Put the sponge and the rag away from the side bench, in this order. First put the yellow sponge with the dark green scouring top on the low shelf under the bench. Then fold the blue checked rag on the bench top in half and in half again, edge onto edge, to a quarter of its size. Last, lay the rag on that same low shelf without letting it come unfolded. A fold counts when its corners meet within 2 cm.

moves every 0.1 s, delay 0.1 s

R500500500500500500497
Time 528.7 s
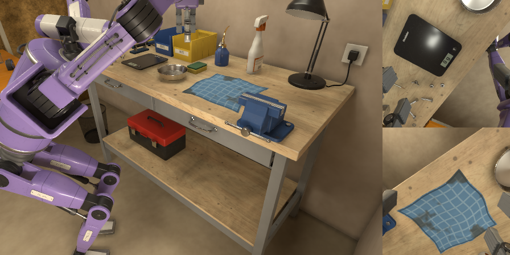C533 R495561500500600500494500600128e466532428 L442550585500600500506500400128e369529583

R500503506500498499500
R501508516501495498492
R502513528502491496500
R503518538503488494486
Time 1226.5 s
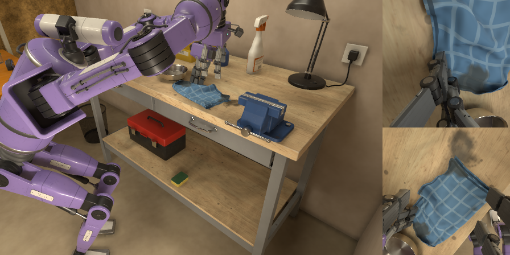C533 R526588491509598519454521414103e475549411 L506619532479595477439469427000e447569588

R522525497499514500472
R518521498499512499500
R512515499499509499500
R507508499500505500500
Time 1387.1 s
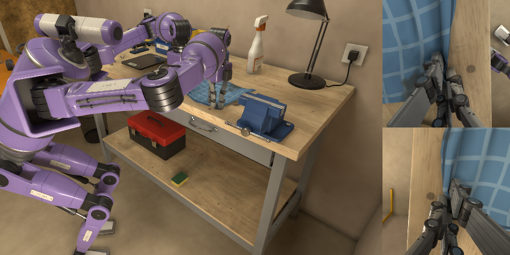C533 R523618476499600500570500571000e481571404 L489618511500600500436500423000e451571585

R501503500
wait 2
R501500500 L500499500
R500497499 L499496499
R498493497 L498492497
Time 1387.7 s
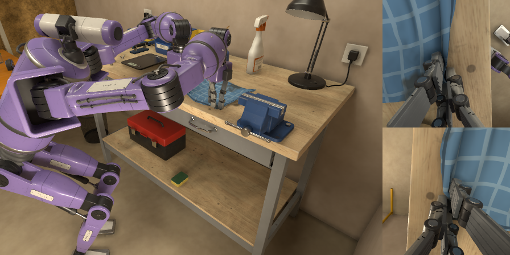C533 R523618476499600500570501571000e481571405 L489618511500600500436500423000e451571585

R496490495 L496489495
R494489493 L494488493
R493490492 L493489492
R493491492 L494492492
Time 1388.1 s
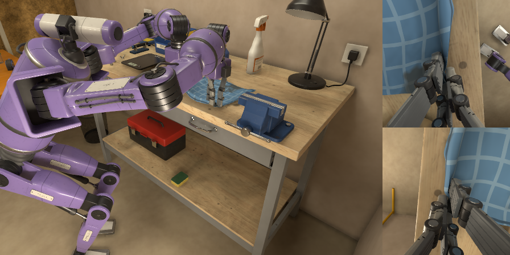C533 R521614474499600500570500571000e480569402 L487613509500600500436500424000e452569584

R495494494 L495494494
R498497497 L497497497
hold
hold
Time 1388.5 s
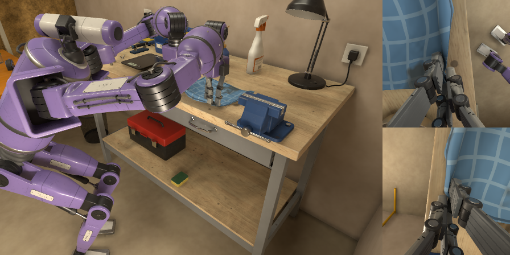C533 R519612472499600500570500571000e479568400 L485611506500600500436500424000e453568582

R496499497 L497499497
R492497492 L493498492
R489496488 L489496488
R487496485 L487496485
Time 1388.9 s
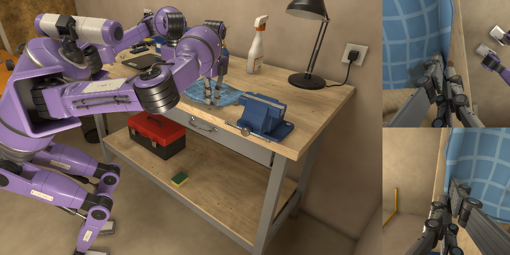C533 R517611469500600500570500571000e478568398 L483610504500600500436500424000e453567581

R486495484 L486496485
R486495484 L486495485
R486492486 L487492485
R489489489 L490489488
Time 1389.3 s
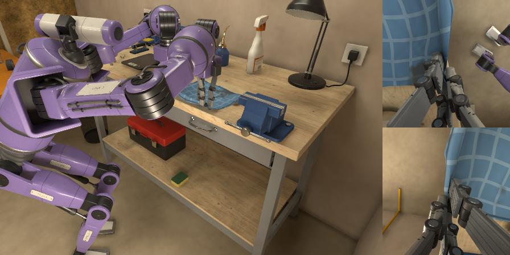C533 R510609463500600500570500571000e475567390 L477608498500600500436500423000e456566578

R496483496 L496484496
R504479504e499483509 L504480505
R509479511e500478515 L510480511e494492503
R512482514e503484519 L512482514e492491505
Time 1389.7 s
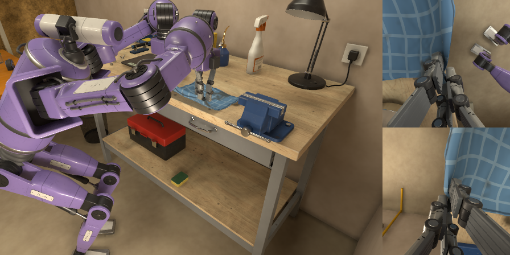C533 R510601462499600500570500571000e473563389 L476601497500600500435500424000e457563575

R514486516 L514486516e490491507
R516490517 L516490517e489491508
R517493519e505491524 L517492519e491495507
R517495519e503487524 L516494518e494500506
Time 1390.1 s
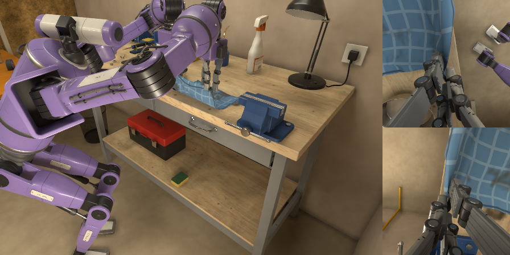C533 R516595469499600500570501571000e476558398 L483595504499600500436499424000e453559578

R514496515e502491520 L514497515e496501505
R511497511 L511498511
R506499505 L506498506
hold
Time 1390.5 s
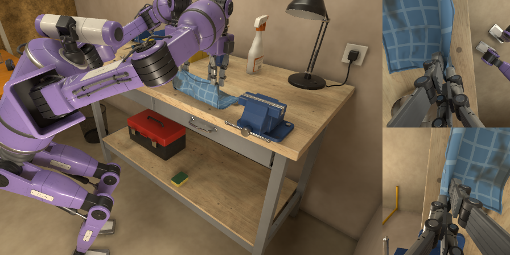C533 R522593475499600500570501571000e477554408 L488593510499600500436499424000e451559580

R500500500500500499500
hold
R500500500
hold
R499500499 L499500499
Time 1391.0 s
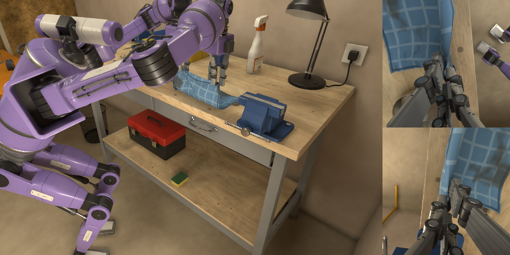C533 R522593475500600500570500571000e477554408 L488593510500600500436500424000e451559580

hold
hold
R500500500
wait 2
R504502503 L504502503
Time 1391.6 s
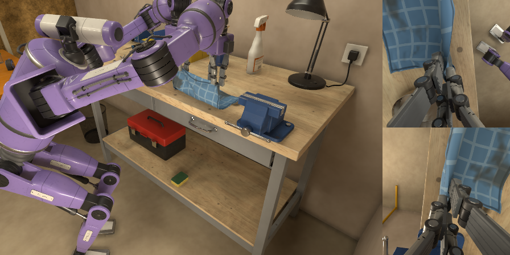C533 R522593475500600500570500571000e477554408 L488593510500600500436500424000e451559580

R509505508 L509504507
R514508512 L514507512
R517508514 L517509514
R518509515 L517510514
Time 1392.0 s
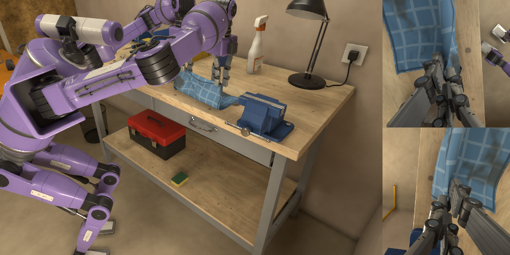C533 R526596479499600500570501571000e478555412 L493595514499600500436500424000e451560581

R517509515 L517509514
R516510514 L516510513
R515512513 L515512512
R513512512 L512511511
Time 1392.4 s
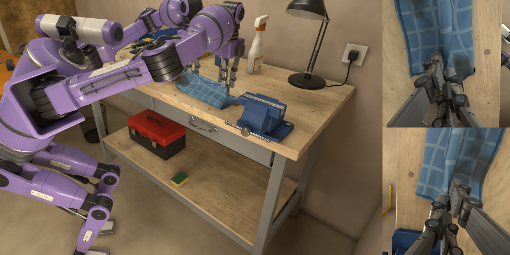C533 R534600485499600500570501571000e480558423 L500600520499600500436499424000e451563583

R510511510 L510511510
R508511509 L508511509
R508512508 L508512508
R508512508 L508512508
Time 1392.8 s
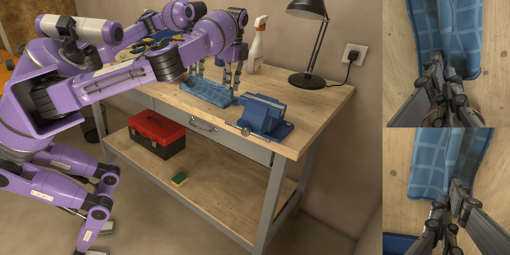C533 R538605490499600500570501571000e481561430 L504605524499600500436500424000e450566584

R508512508 L507512508
R507513508 L507513508
R506512508 L507512508e498503503
R506510507 L506510506e499500501
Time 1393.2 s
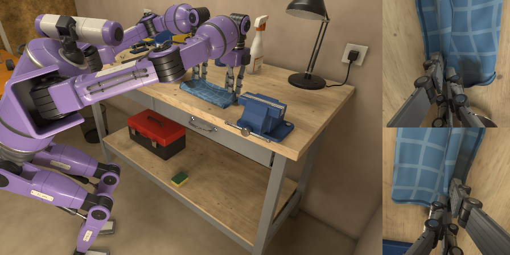C533 R541611493499600500570501571000e482564435 L508610528499600500436500424000e450569585

R505507505 L504507505
R502505502 L502504503
hold
hold
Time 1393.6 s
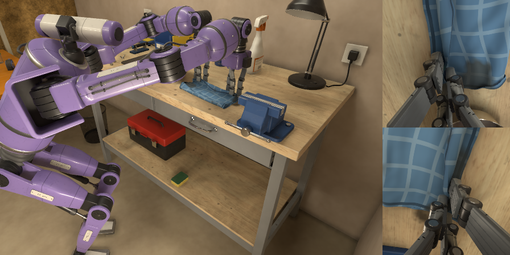C533 R543613495499600500570501571000e482566439 L510613530499600500436500423000e449569586

hold
hold
R500502500 L499502499
R500504500 L499505498
R500507500 L499507498
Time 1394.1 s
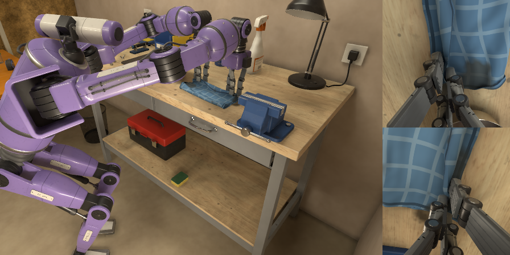C533 R543614495500600500570500571000e482566439 L509613529500600500436500424000e449569586

R500508500 L499508499
R500508500 L499508499
R500505500500500500508 L499506499500500500508
L500502500
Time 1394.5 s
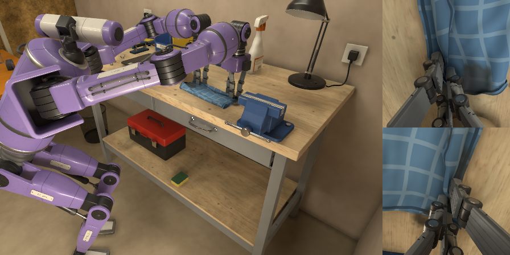C533 R543617495500600500570500571000e483568438 L509617528500600500436500423000e449570586

R501499501500500500516 L501499501500500500516
R502498502 L501498501
R501497502500500500514 L501497501500500500513
R501497501 L501497501
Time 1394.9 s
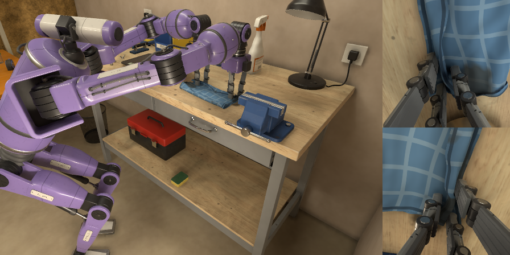C533 R543617495500600500570501571016e482568439 L509617529500600500436500423016e449570586

R501498501 L501498501
hold
R500499500 L500498500
R500493500 L501493500
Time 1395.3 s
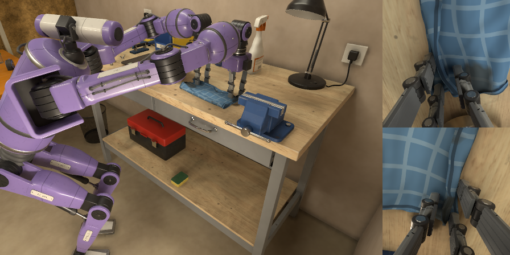C533 R544616496500600500570500571022e482568440 L509616529500600500436500423022e450570586

R499485500500500500503 L501486501500500500504
R498478500500502500500 L502478503499500500500
R498475498501506499513 L502474504499500501514
R495478497501511499500 L501478504498500501500
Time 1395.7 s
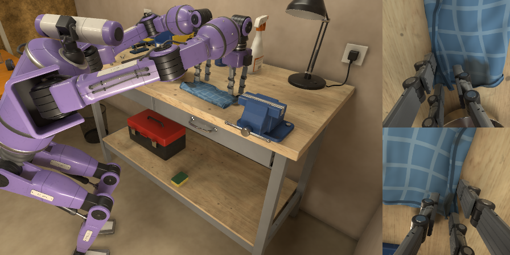C533 R543610496500600500571500570023e481565441 L510610530500600499436499423022e450568585

R493484495502515500511 L500484503497500501521
R492488496502517500500 L500489504497500501500
R493490495502518500508 L500491503497500502509
R493491495502517500500 L500492502498500502500
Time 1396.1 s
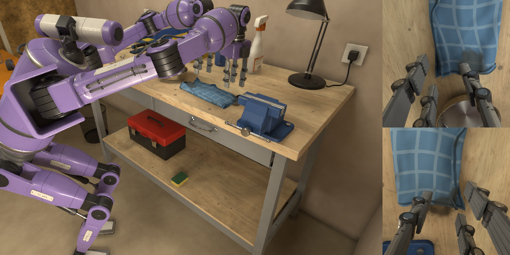C533 R541602494501600502584498554043e481560436 L510602531498600495436495424043e449567585

R493492495502517500508 L500492502498500501508e498495500
R492492495502517500500 L500492503497500501500
R492492495502517499509 L499491503497500501508
R492492496502517499500 L499492503497500502500
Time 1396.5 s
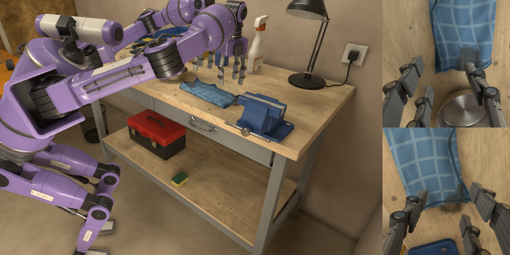C533 R537598492503600505595496529057e480558429 L510598533496600491436491424058e449565585

R492492495502517500508e497491487 L500492503497500502509
R493492495502517500500 L500493503497500501500
R493492496502517500505 L499492503497500501505
R494493496502514500500 L500494502497500501500
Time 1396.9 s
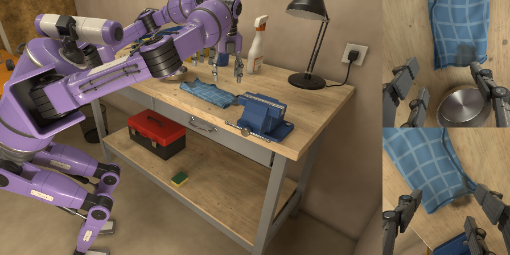C533 R534595490506600507600494503072e479555422 L510595534493599487436486425073e448564585

R495495497501510500500 L501495502498500501500
L500498501
R499499500500501500500
R500500500
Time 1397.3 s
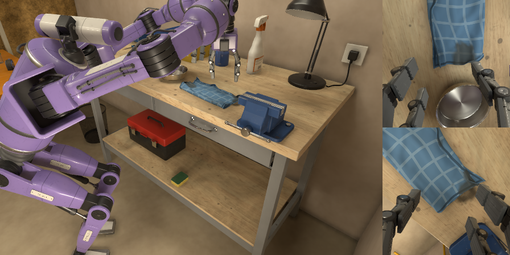C533 R532593489507599507599494487076e478553419 L510593535492598484436482425077e448564585

hold
R500501500500501500496
R498501501501504501500
R496501501502508501490
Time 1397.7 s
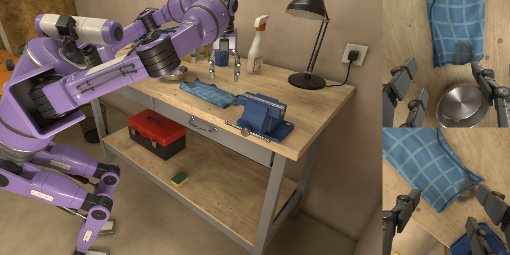C533 R532593489507599507599494485076e478553419 L510593535492598484436482425077e448564585

R493501502503512501500
R491502502504516501486
R491502502505517501500
R491502502505517501492
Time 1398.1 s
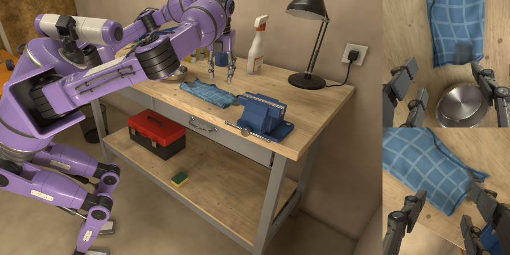C533 R528594489508599511594497465060e478553416 L510593535492598484436482425077e448564585

R491502502504518501500
R491502502504517501493
R491502502505517501500
R491502502505517502492e496496490
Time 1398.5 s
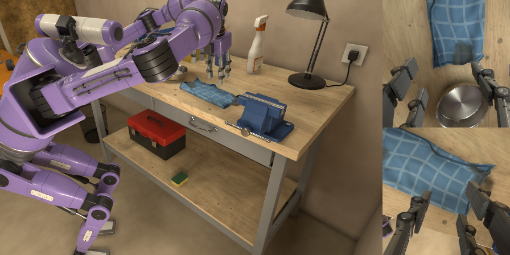C533 R524594490510598515581501441046e477553411 L510593535492598484436482425077e448564585

R491502503504517502500
R491502503504517501492
R490503503504517501500
R491503502505517502492
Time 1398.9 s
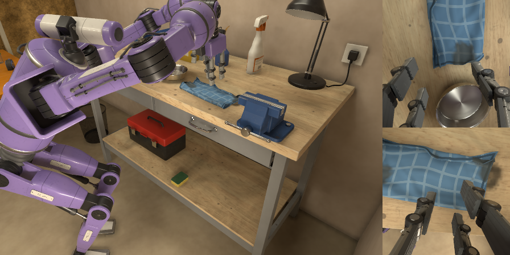C533 R520596492513597519563507422032e475552406 L510593535492598484436482425077e448565585

R491503503505517502500
R491504504504517502492
R491503505504517502500
R491503505505517502494
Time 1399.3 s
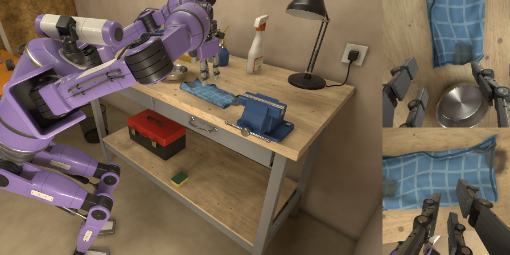C533 R516597493516596522540514409018e474551403 L510593535492598484436482425077e448565585

R491504505505517502500
R490505505505517502500
R490505507505517502500
R491505507505517502497e497494499
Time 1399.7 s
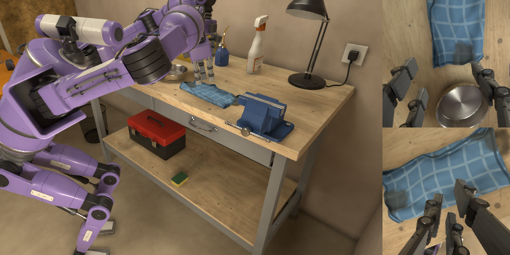C533 R512599496519595524514522403012e473550401 L510593535492598484436482425077e448565585

R491506508506517503500
R490506508506516503500
R490507509506516503500
R491507510506516503500
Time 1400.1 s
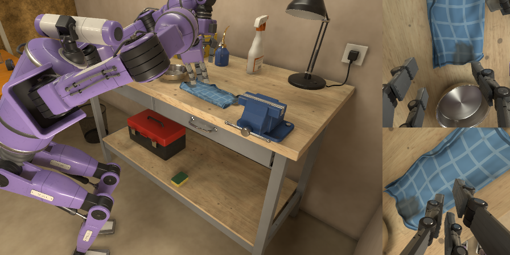C533 R508602499522594527488530405009e472549401 L510593535492598484436482425077e448564585

R491508511506516503500
R490508512506517503497
R490508512506517503500
R490508512507516503491
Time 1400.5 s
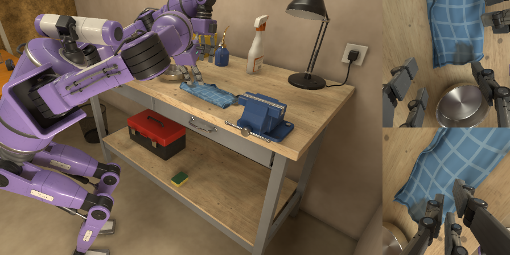C533 R504605504526592530463538415008e473548403 L510593535492598484436482425077e448564585

R490510512507516503500e500497505
R491511511506515503500e500496508
R493512508504511503500
R496514505503507502500
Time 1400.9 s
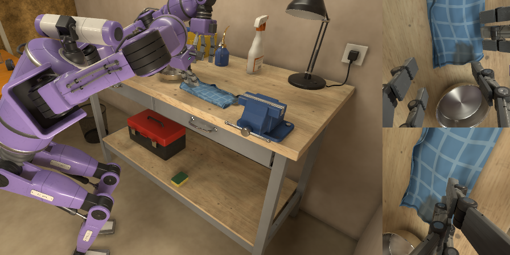C533 R499610509529590532443543430000e473547406 L510593535492598484436482425077e448564585

R498516502
R500515500
R500512500500500500500
R500509500
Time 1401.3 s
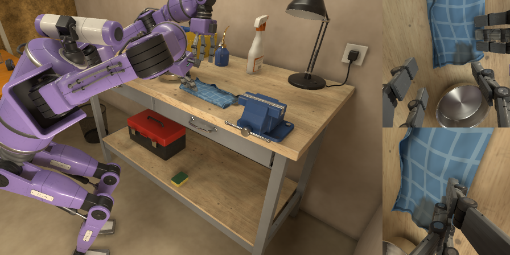C533 R499616510529590532439543433000e474549407 L510593535492598484436482425077e448564585

hold
R500501500
R500500500
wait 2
R500502500
R500504500
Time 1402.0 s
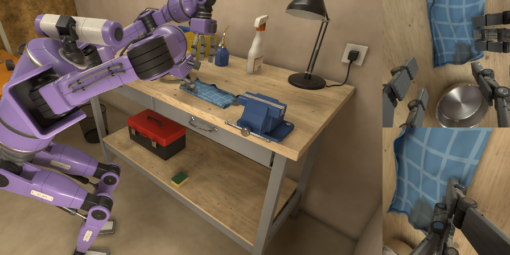C533 R499618510529590532439543433000e475550407 L510593535492598484436482425077e448564585

R500505500
R500505500
hold
hold
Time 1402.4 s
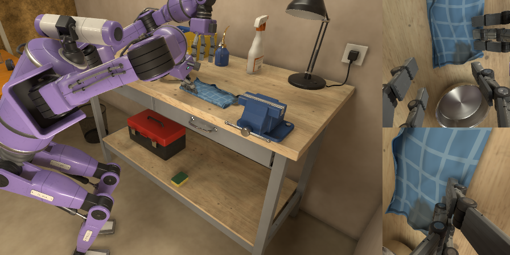C533 R499619510530590533440544434000e475551407 L510592534492598484436483425077e448564585

hold
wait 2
L499504498500500501490
L497509496499500502472
L496514493499501502500
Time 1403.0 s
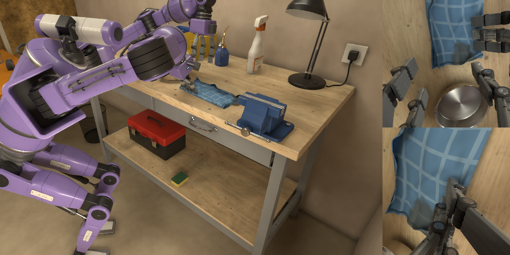C533 R499619510530590533440544434000e475551407 L509594534491598484436482425077e448565585

R500505500 L496517492498501503460
L496517491498501503466
L495518491498501503466
L494517491498502503500
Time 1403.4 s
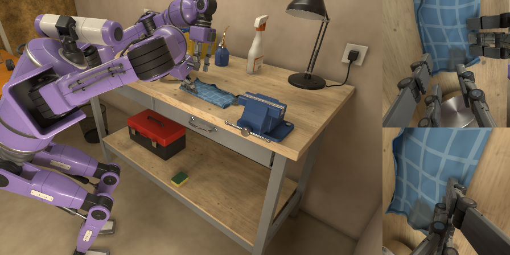C533 R499619510530590533440544434000e475551407 L507601530487597481436477427028e449568586

L495518491498502503478e500504501
L496517492499501502500
L497516494499500502500
L498516497
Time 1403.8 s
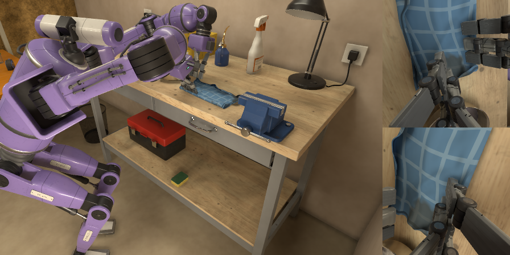C533 R499619510530590533440544434000e475551407 L505609526483596480436473428000e449570586

L500515499
L500514500
L500513500500501500500
L500511500
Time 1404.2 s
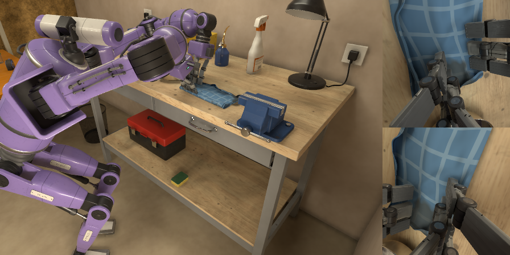C533 R499619510530590533440544434000e475551407 L504615526482596479436473428000e449573587

L501508500
L501505501
hold
hold
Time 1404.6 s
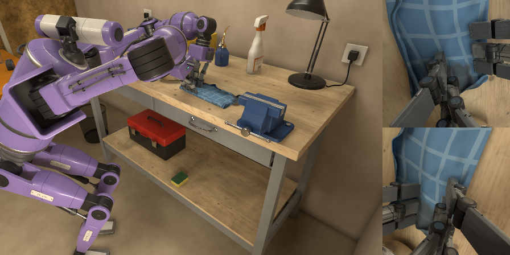C533 R499619510530590533440544434000e475551407 L504618526482596480435473429000e449574588

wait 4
L501500501
hold
hold
hold
L501501500
hold
hold
L500501500
L501502501
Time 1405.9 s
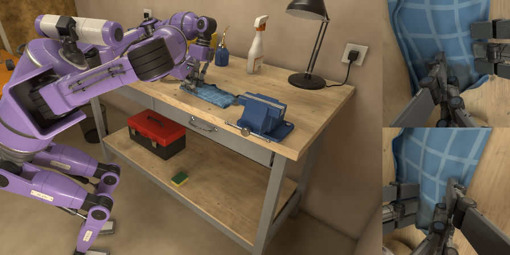C533 R499619510530590533440544434000e475551407 L505618526482596479435473429000e449574588

L503502504
L506501507
L508501508
L508502509
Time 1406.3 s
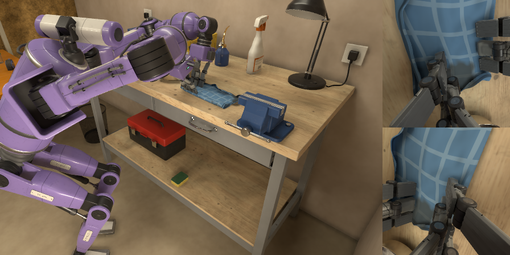C533 R499619510530590533440544434000e475551407 L506618528482596479435472429000e449575588

L508502510
L509501510
L509501510
L509502510
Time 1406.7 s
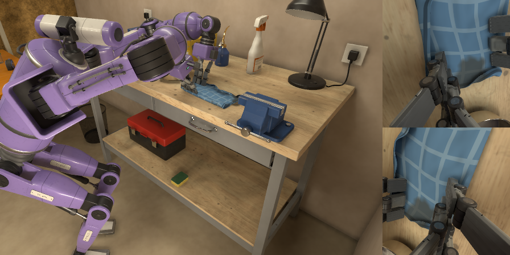C533 R499619510530590533440544434000e475551407 L510618532482596479435472429000e450575587

L509502510
L509502510
L509502510
L509502511
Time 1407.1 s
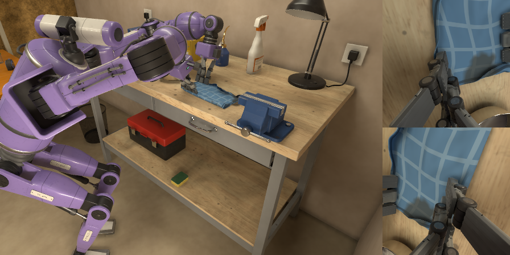C533 R499619510530590533440544434000e475551407 L513618536482596479435472429000e451576586

L510502511
L509501509
L507501507
L504501505
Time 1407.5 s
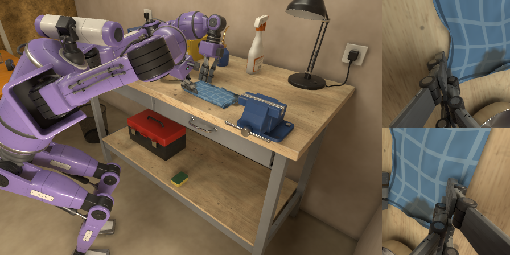C533 R499619510530590533440544434000e475551407 L517619540481596479435472429000e452576585

L502501502
hold
hold
L500494500
L500486500500500500510
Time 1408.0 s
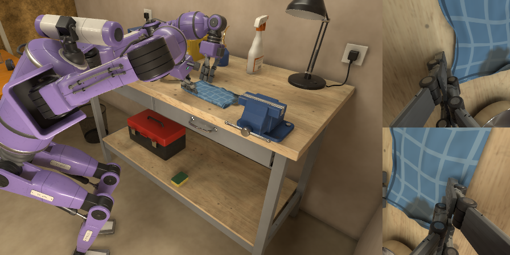C533 R499619510530590533440544434000e475551407 L517619541482596479435472429000e452576585

L500479499500499500507
L500477497501499500523
L500478495502500499500
L499481493502500498535e501489496
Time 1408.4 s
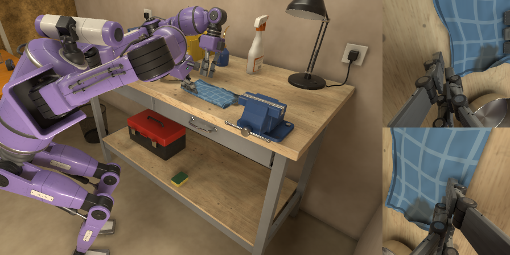C533 R499619510530590533440544434000e475551407 L517610540482596480436473428006e453573584

L498482492502499498500e499487497
L497483492503499498540
L498483492503499498528e501487495
L499483492503499498518e501485494
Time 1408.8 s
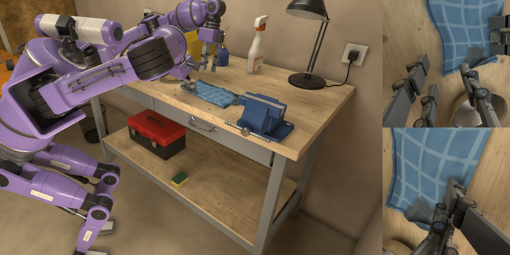C533 R499619510530590533440544434000e475551407 L516602537485598483436478427052e453568582

L499486493502499499500e500488495
L499491495502499499500
L499495497
L500498499
